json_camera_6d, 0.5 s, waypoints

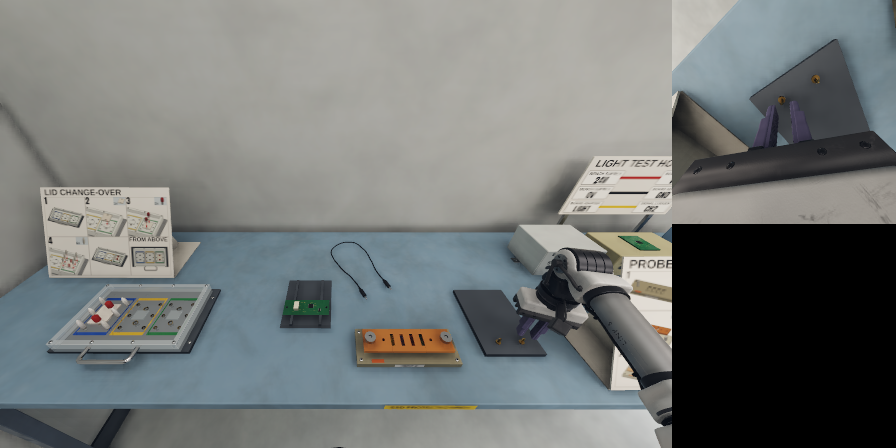R 472 264 584, 1 82 57, -94 -20 29, 18. Base. Camera 609, 0 -82 -57
{"arm": {"position": [0.472, 0.264, 0.584], "rotation": [-0.353, 0.536, -0.767, -0.935, -0.195, 0.295], "gripper": 0.018}, "base": [0.000, 0.000, 0.000]}

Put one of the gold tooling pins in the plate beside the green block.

{"arm": {"position": [0.475, 0.290, 0.599], "rotation": [-0.354, 0.536, -0.767, -0.935, -0.195, 0.295], "gripper": 0.018}, "base": [0.000, 0.000, 0.000]}
